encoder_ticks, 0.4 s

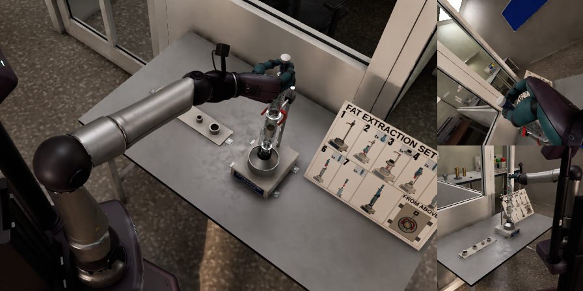R joints -45 3 -14 101 87 -31 4, 595 225 515, 77 60 -21, 61 -79 -1, 16, tips 16 30 124, 23 61 125, 7 61 125, -10 43 56, -22 42 51. Torso joints 525. Camera 186 -461 1313, 20 53 -83, 95 -30 3
1538,2080,1894,3199,3037,1700,2089,16,16,30,124,23,61,125,7,61,125,-10,43,56,-22,42,51,525

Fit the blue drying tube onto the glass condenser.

1538,2081,1894,3197,3045,1700,2080,23,16,26,124,23,66,126,7,66,125,-10,43,56,-22,42,51,525
